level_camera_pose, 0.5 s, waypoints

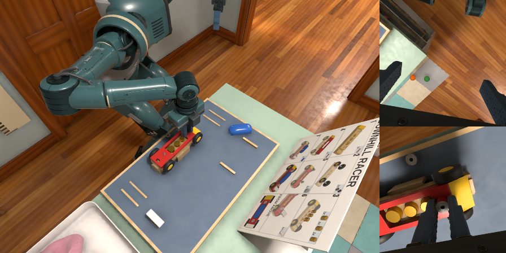R -11 665 466, 0 100 0, 73 0 68, 16. L 104 486 851, 0 100 0, 20 0 98, 110. Base. Camera 758, 0 81 59, 100 0 0
R497666367500600500573500568016 L526622463500600500520500598110 B500500500

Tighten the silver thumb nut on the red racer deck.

R497666367500600500594500465010
